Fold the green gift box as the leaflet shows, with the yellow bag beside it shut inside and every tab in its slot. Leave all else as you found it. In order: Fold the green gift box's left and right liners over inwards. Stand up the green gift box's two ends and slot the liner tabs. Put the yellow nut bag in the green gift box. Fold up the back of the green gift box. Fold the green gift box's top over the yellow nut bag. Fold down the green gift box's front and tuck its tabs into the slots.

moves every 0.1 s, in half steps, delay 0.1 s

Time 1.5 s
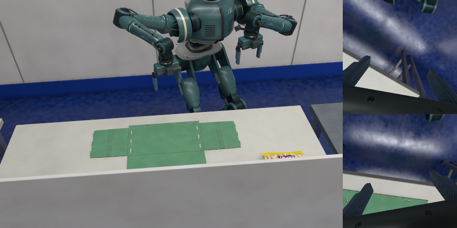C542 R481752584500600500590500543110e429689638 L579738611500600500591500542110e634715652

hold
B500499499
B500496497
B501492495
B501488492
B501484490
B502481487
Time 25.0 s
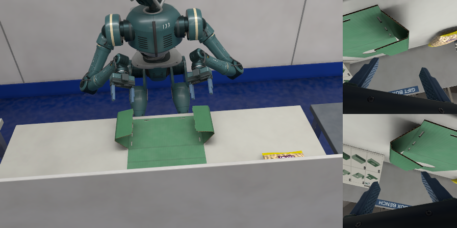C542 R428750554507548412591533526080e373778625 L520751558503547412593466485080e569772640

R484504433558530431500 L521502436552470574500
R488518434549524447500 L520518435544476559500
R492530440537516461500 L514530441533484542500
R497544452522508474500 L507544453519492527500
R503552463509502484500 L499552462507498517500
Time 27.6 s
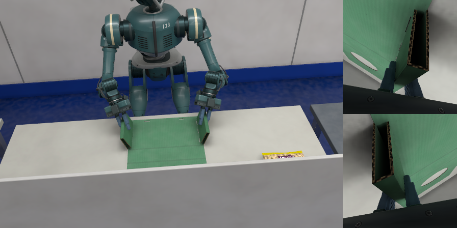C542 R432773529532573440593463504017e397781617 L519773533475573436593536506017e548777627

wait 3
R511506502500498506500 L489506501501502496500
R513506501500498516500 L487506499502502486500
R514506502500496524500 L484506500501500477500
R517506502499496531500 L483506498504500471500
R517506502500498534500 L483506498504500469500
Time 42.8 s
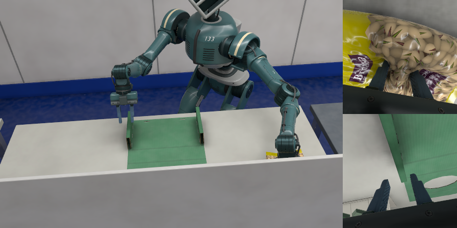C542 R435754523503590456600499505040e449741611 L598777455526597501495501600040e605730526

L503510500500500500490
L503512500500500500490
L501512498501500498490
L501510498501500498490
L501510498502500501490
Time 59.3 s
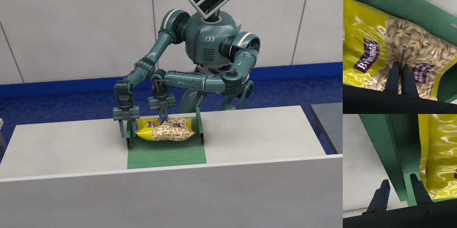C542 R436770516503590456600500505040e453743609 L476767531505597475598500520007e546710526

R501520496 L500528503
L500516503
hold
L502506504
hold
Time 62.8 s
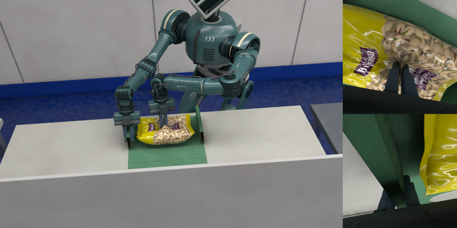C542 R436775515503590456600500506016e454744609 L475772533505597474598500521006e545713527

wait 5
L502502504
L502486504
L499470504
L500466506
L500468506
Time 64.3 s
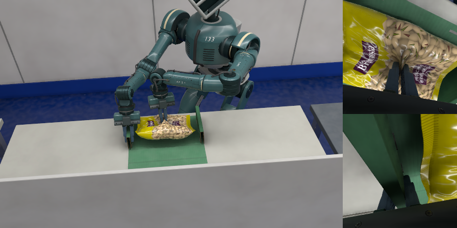C542 R436775515503590456600500506016e454744609 L475768535505597475598500521006e544711527

L500530500
L500520503
hold
hold
hold
hold
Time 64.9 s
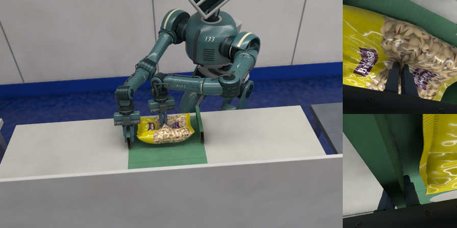C542 R436775515503590456600500506016e454744609 L475772535505596474598500521006e544714527

L500496500500500500500
hold
hold
hold
hold
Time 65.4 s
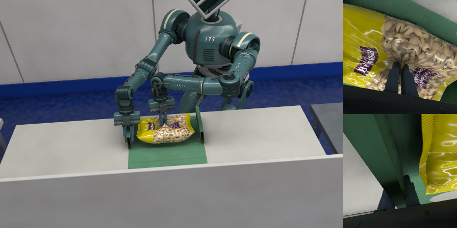C542 R436775515503590456600500506016e454744609 L475772534505597474598500521006e544713527

L500506503500502500540
L502512504500506500540
L502510504501508498540
L503506503501508498540
L503504503501506498540
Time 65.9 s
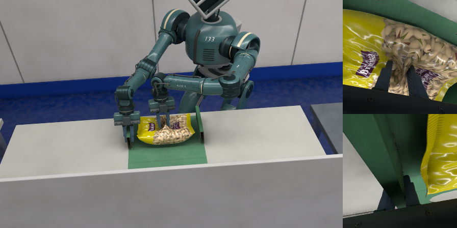C542 R436775515503590456600500506016e454744609 L475772535504597474598501518033e544714527

L503500500500506500538
L502492501500506500500
L500484500500508500500
L497470500500508500500
L501456498500506500500
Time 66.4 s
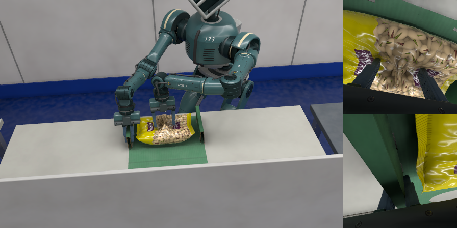C542 R436775515503590456600500506016e454744609 L475771535503597474599500511078e545713526

L502440494500506500500
L503434487500506500500
L504436477
L505444470e513470501
L504468480
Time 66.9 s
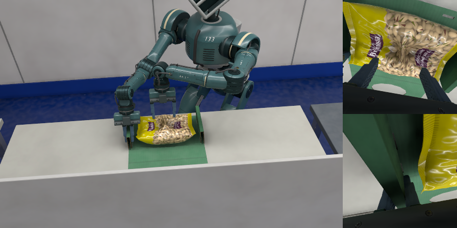C542 R436775515503590456600500506016e454744609 L476756532501597474600501506080e548707526

hold
hold
L498500499
hold
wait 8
L500504482508500499460
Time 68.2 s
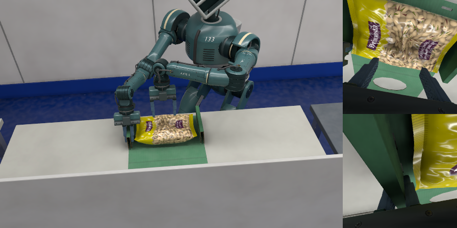C542 R436775515503590456600500506016e454744609 L476752530501597474600500506080e549704526

L499510459516498500500
L498520432520498501500
L495532414523498501500
L497552410523500501500
L499570419517500502500
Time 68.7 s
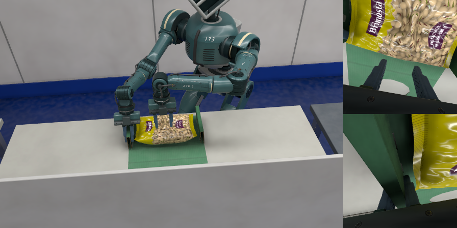C542 R436775515503590456600500506016e454744609 L476757514501600490600500508046e550709525

L498578448513500501500
L498574477510500501500e493536502
L498556506e503524500
L499532523e508510497
L496514531
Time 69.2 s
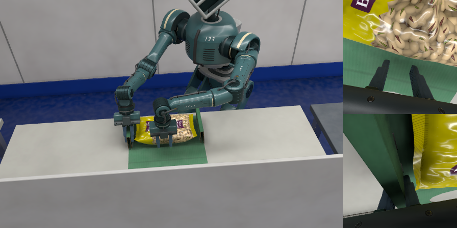C542 R436775515503590456600500506016e454744609 L475775506500600500600500508040e548719525

L496504531
L498500527
L500500521
L499500513
hold
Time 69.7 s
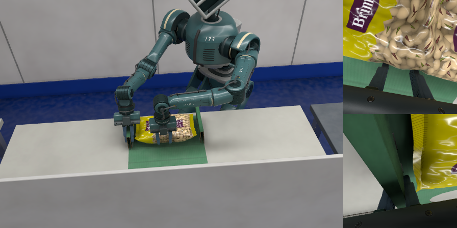C542 R436775515503590456600500506016e454744609 L475776512500600499600500508040e549719524

hold
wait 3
L504480483502500501490
L513458464502500501490
L530428457499496507490
L551412460498492517470
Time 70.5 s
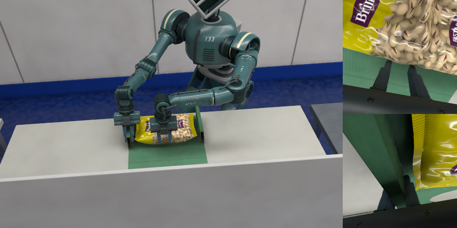C542 R436775515503590456600500506016e454744609 L476772509499600500600501508030e550718524

R500496500497500500500 L584412464495486530500e631472474
R499490502494500500500 L611426467490480539500e680484485
R500482503489500501500 L634456468489476543500
R500476503484500500500 L642486465489474543500
R500474503480500499500 L635500461487476542500
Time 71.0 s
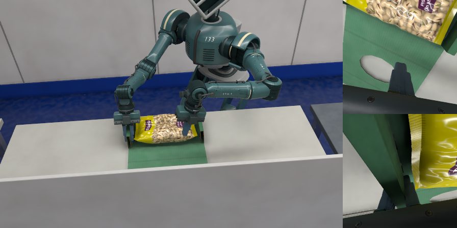C542 R436774515503589454600500505016e454746610 L501752499472595491593530521000e589714521

R500470506480500499500 L620506456487478539500
R499472507480500499500 L596526448487480539500
R500476506483500498500 L571552440488482538500
R499484504489500498500 L551576438490486533500
R500486503490500499500 L533586438489490528500
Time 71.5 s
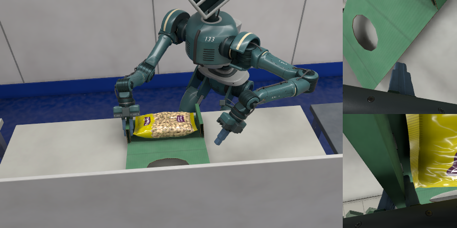C542 R436768517503580441600500506016e451754616 L530758486442576471570564532000e627719539

L500580442491492519500
L467566450495494512500
R500498500 L435538465
L419512477e437512453
R500500497500500500500 L414484483
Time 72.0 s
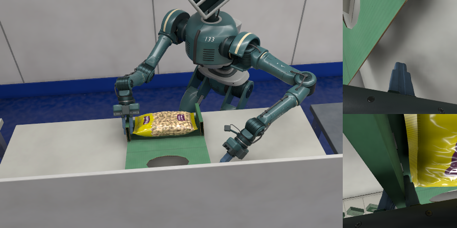C542 R436766517504579438600500506016e451756617 L527776472433564463556576532000e623723536

R501508496504500501500 L424464484
R501514493510500501500 L451452489497502503500
R508522491516496500500 L470438498495508509500
R514526491518492500500 L483418504495512512500
R512530495521492500500 L489398506494514513500
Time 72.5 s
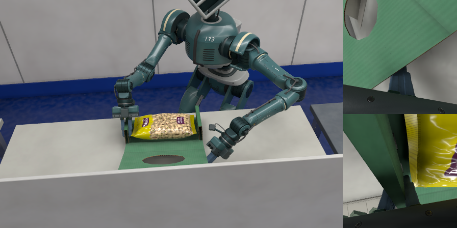C542 R434769516501582443600500502016e452752615 L512767468431562464555578529000e613723530

R510530498519492503500 L491384516494516513500
R507528501517494504500 L493380529494516513500
R504522501512496505500 L492378546495516512500
L493378560496518510500
R500510503503498503500 L491384577498522509500e515480510
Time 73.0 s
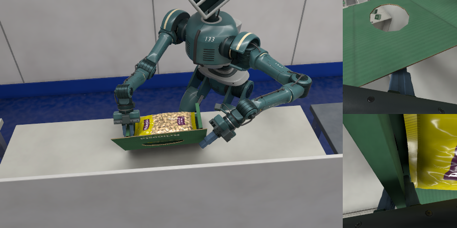C542 R436774514503589454600499505016e454745610 L511739474420553470549585518000e617720532

L492392591498524506500e511480509
R499506502 L491406601499524502500e506482505
L490424608503524497500
L490440616501526496500
L484458619500528494500
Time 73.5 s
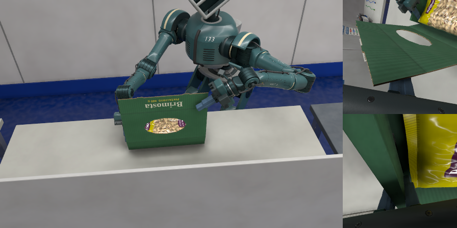C542 R436775515503590456600500506016e454744609 L509713498414550487549587507000e619715534

L466476606501532490500
L446488583501532487500
L425496546501530487500e415474460
L415496519499524489500e402470463
L417498504498516490500e410474472
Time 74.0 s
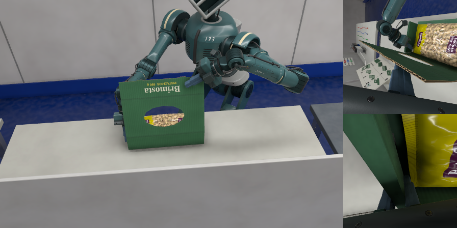C542 R436775515503590457600500506016e454744609 L498706522419557510557582493000e608711527

L428502498500508494500
L459502496
L487502497500500500500
hold
hold
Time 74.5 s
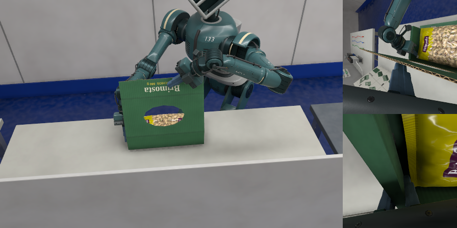C542 R436775515503590457600500506016e454744609 L483706522423562516560579487000e592706523

R500500497500500500522
hold
hold
R502502501
hold
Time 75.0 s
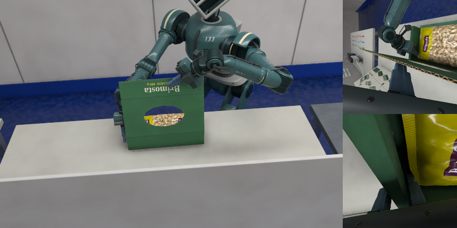C542 R436775515503590457600500506034e454743609 L483706522423561516560579487000e592706523

hold
R500496503497500500500
R500480518489498498500
R500464540480496499500 L499500502
R497450564476496497500
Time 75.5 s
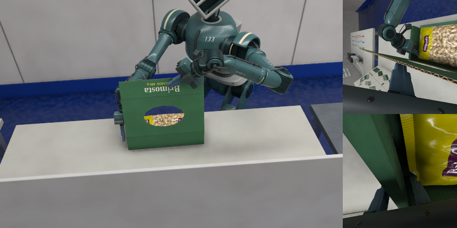C542 R436773516503588453600500506038e453747611 L483706522423561516560579488000e592706523

R496440581476498497500 L497500500
R497446598476500497500
R499462613479500497500
R518482622481500497500 L499500502
R547502620480498496500
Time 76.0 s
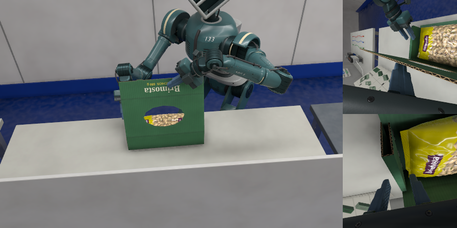C542 R435760540505576435600501508038e446767631 L483706522423561516560579488000e592706523

R576528601479498497500
R599548575477500499500 L499500502
R612558542479500497500e591572587
R611560509484500497500e596554563
R595554482489500498500e579532531 L500500503
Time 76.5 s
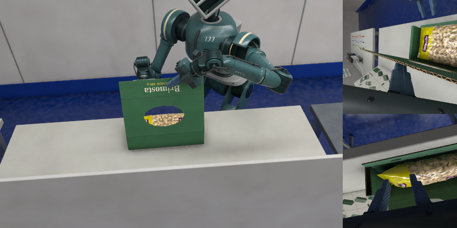C542 R456768564506561421600501508038e460789658 L483706522423561516560579487000e592706523

R570542463e552516501
R542534457500498500500e531506482 L499500502500498500500
R522528463 L499500502
R508522475 L498504514
R502516489 L498508533
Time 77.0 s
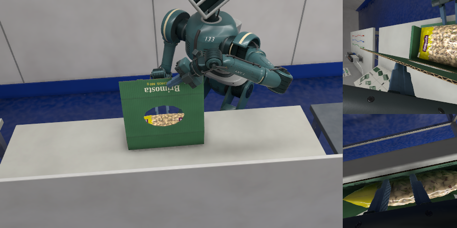C542 R473779556507557418600500508038e473794660 L482706522423561515560579488000e592706523

R500514497 L497524556500500497500
L494544577498500493500
L493570581498500490500
L494594571498498487500
L497608553499498486500e493514496
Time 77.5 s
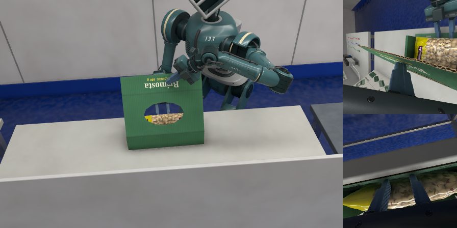C542 R473780554507556417600500508038e474794660 L481715538425565514563576487000e592707523

L497610534499498489500e493520496
R496508505 L499600520499500492500e495524496
R492500512 L499582510500500494500e497522497
R479486530506498500500 L500562503498500493500
R461470554508492499500 L499544504498500493500
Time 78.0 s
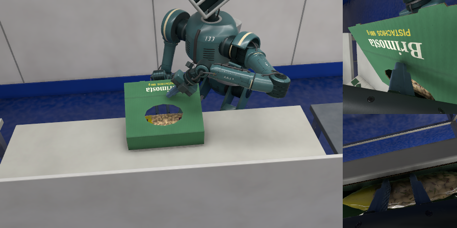C542 R473780555507557418600500508038e473794660 L480741548431571513570571487000e591712522

R446458575514484502500 L498534509500502494500
R432450587526478504500 L498532509498504496500
R435434581534472506500e382440477 L499530507498504496500
R448418566537466509500e356402465 L499530507498504496500
R472412542532466509500e359382467 L500526506500504494500
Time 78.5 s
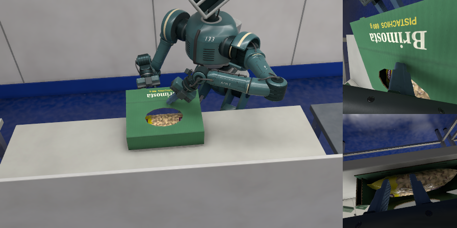C542 R459768574517571431597500524038e452786660 L480751550434574513573567485000e589715521

R501414517520470507500e390382468 L500522503500506494500
R535432491510478504500e428404467 L500518503498504496500
R560460465502488501500e461428463 L500514503
R569496451496496499500e489466467 L502508501
R566528446491500495500e515506473
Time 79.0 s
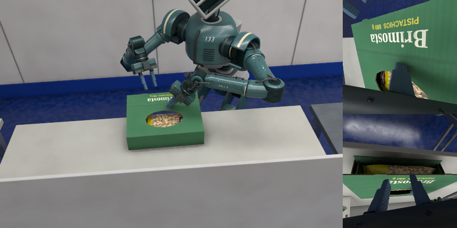C542 R462749576526582449589500546038e427759651 L480756551437577515574564482000e587716521

R547534459 L500502500
R520518480497502497500
hold
hold
R501508498498500499462 L501494490500496497500
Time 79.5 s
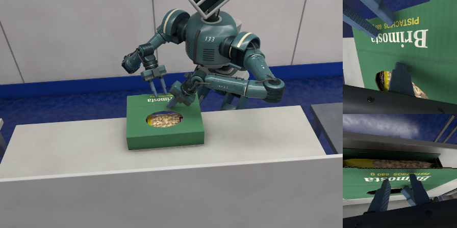C542 R472753568528579445589500545038e430760646 L480757551437577515575564482000e587716521

R501518496 L503484476500492494500
R500522497 L502476440498484487500
R498520499 L502472403496478478500
R498520499 L500478375497478470500e473466500
R498522499 L496490361498478469500
